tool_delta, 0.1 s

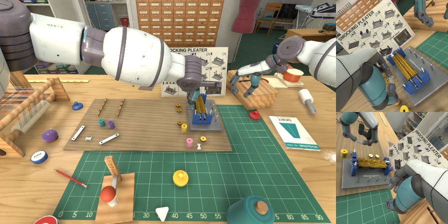R 359 418 621, 1 100 0, -77 1 64, 28, tips 22 34 154, 33 82 154, 9 82 154. L 111 448 560, 1 100 0, -17 1 -98, 10, tips 24 -36 133, 26 -78 135, 9 -55 81. Base. Head 0 41. Camera 584, 0 66 75, 100 0 0

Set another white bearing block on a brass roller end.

R500500500500500500501t500500500i500501500m500500500 L539506496500500486496t500497499i500502500m500500500 B500500500 E500501
